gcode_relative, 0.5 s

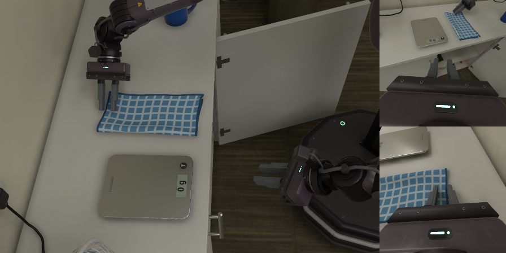R 652 -534 747, 59 53 -61, 65 -76 -3, 23. L 542 -60 857, 31 -76 -57, -93 -37 0, 21. Camera 898 213 1734, -31 -45 -84, -75 66 -8

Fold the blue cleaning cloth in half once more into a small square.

T1 G91 G1 X-0.7 Y0.7 Z-2.8 A-0.3 B0.2 C0.1 S12.7
T2 G91 G1 X-0.1 Y0.0 Z0.2
